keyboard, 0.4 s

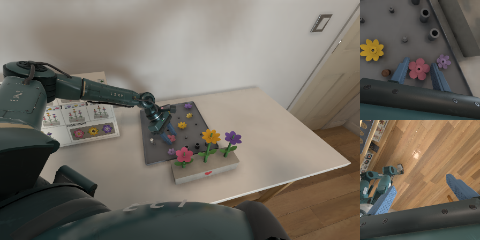R 575 208 -139, 0 100 0, 90 0 -44, 110. L -38 503 404, 47 86 -18, -36 -1 -93, 46. Base. Head 26 44. Camera 1356, 0 70 72, 100 0 0

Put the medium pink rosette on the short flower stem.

L> r19 x3
